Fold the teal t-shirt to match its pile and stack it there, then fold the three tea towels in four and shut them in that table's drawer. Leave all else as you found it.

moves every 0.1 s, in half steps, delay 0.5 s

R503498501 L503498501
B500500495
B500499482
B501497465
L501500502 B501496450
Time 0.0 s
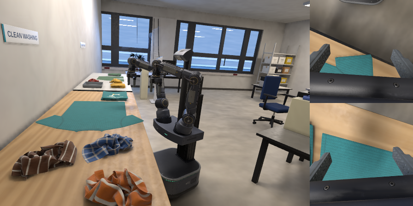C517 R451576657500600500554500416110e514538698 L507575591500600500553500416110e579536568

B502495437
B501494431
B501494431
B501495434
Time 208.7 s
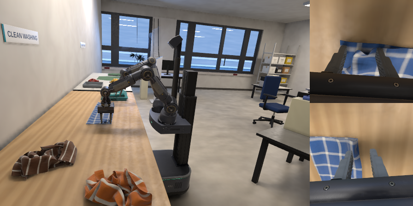C517 R417604668475597495595526519030e494519709 L421625543500600500402500480052e489530557

L496460505
L492450510
L495464508
hold
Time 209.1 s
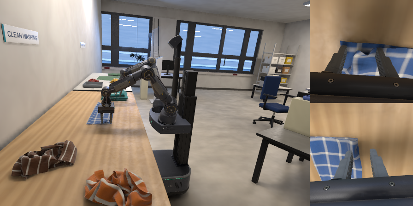C517 R417604668475597495595526519030e494519709 L422625543500600500402500480052e490530557

hold
hold
R501492497497508499500 L499488506500494500500
R499484491496516500504 L496476509500488500500
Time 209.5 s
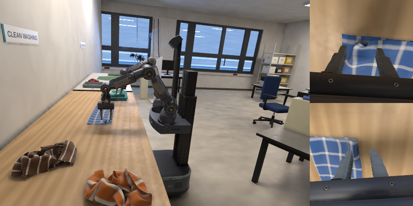C517 R417604668475597495595526519030e494519709 L421617544500600500402500480051e492529557

R497474488494522499500 L497462514498480501500
R495470484493528497500 L499458517498476501500
R492468484492532498500 L497454518501474502500
R493470481492532498500 L495456518501474502500
R492470479491532496500 L494458516500472500500
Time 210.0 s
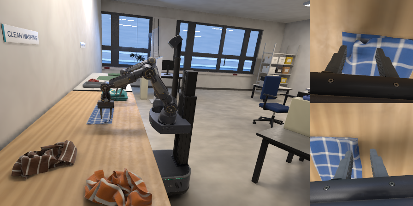C517 R417604667475597495595526517030e494519709 L420616544501600500402501479051e492528558

R490474480492532495500 L496462517500472500503
R490476480493530497500 L497466514501472502500
R490476480494530499503 L496464512502470503497
R490476480494530499500 L496468512502468503500
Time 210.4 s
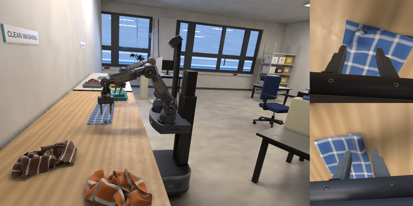C517 R415598664475597495597525498034e493518707 L419608548500600500407500464051e494526561

R487476480493530497500 L494468513502468503495
R489478479493530497496 L497468514502468503504e504494517
R489478479493530497500 L497468514503468505500e505492518
R489478479494530499500 L497470514502466506500e507494515
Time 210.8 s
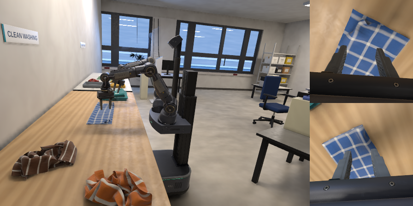C517 R413593660477597495594522474034e491519705 L418600551499600500416499446051e495525563

R489480479493530497507 L496472512502468506500e506496510
R490482480495528496500 L496472512503468505500e504496510
R487480480493528497500 L496472509502468503496
R486480478494530499500 L496474509502468503500
